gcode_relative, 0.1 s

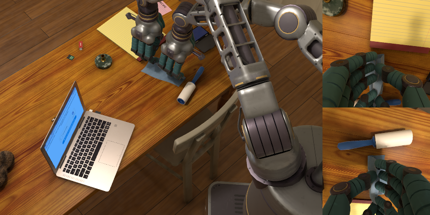R 606 474 77, 2 5 -100, -84 54 1, 0, tips 0 -11 229, 37 8 232, 0 16 235, -37 8 232. L 683 593 76, -3 -4 -100, 84 -54 -1, 0, tips 0 10 229, 37 -9 232, 0 -16 234, -37 -9 232. Camera -635 497 1679, 54 2 -84, 6 -100 2

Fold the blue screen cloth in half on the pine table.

T1 G91 G1 X-7.6 Y1.0 Z-3.2 A-0.1 B0.1 C1.6 S0.6
T2 G91 G1 X-7.4 Y1.7 Z-1.4 A0.0 B0.1 C1.1 S0.6
